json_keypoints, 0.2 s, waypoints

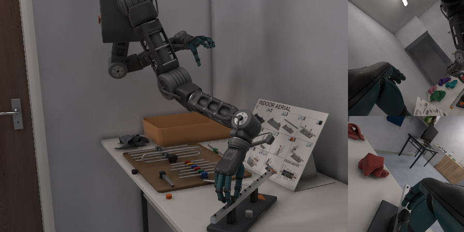R 255 -670 98, -2 -2 -100, -76 -65 3, 35, tips 15 22 124, 23 71 125, 6 72 125, -10 40 66. L 359 122 459, 24 -66 -71, -24 67 -70, 96, tips 15 12 123, 21 -106 124, 4 -106 125, -13 -107 122. Base. Camera -70 -1809 579, 14 97 -20, 99 -15 -4
{"right": {"points": [257.3, -666.9, 217.9, 276.2, -651.7, 97.2, 234.2, -687.6, 98.7], "thumb": [14.5, 21.5, 123.9], "index": [23.3, 71.2, 125.3], "middle": [6.3, 72.4, 125.3], "ring": [-9.8, 40.3, 66.0]}, "left": {"points": [329.2, 200.8, 544.1, 344.4, 160.4, 418.0, 372.6, 82.9, 499.6], "thumb": [15.1, 12.0, 123.1], "index": [21.1, -105.7, 124.2], "middle": [4.0, -106.2, 125.3], "ring": [-12.5, -106.9, 121.5]}, "base": [0.0, 0.0, 0.000]}

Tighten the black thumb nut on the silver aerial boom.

{"right": {"points": [257.3, -666.9, 218.4, 276.0, -651.2, 97.7, 235.3, -688.2, 99.1], "thumb": [14.3, 20.8, 123.9], "index": [23.1, 70.5, 125.2], "middle": [6.2, 72.5, 124.8], "ring": [-9.8, 40.3, 65.8]}, "left": {"points": [329.4, 200.6, 544.2, 344.7, 160.2, 418.1, 372.9, 82.8, 499.8]}, "base": [0.0, 0.1, 0.000]}
